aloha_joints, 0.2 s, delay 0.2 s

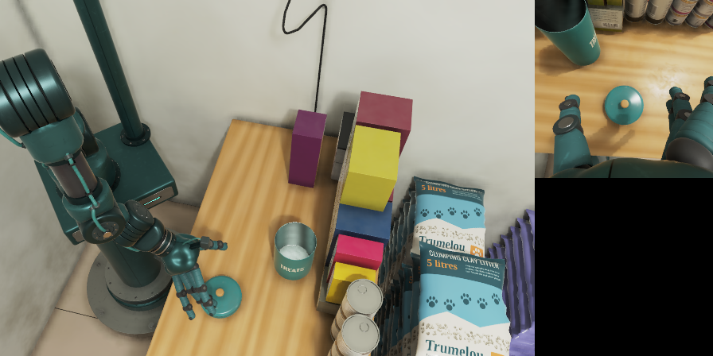R joints 0 29 145 -32 -23 34, 466 163 148, 47 48 -74, 76 -65 5, 126, tips 0 -76 144, 35 103 129, 12 74 147, -12 74 147, -35 103 129. Camera 875 46 1157, -47 30 -83, 53 85 1
[0.000, 0.515, 2.536, -0.553, -0.408, 0.595, 1.00, 0.000, -0.076, 0.144, 0.035, 0.103, 0.129, 0.012, 0.074, 0.147, -0.012, 0.074, 0.147, -0.035, 0.103, 0.129]

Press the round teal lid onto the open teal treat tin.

[0.039, 0.777, 2.514, -0.660, -0.588, 0.374, 1.00, 0.000, -0.076, 0.145, 0.035, 0.102, 0.129, 0.012, 0.074, 0.147, -0.012, 0.074, 0.147, -0.035, 0.102, 0.129]
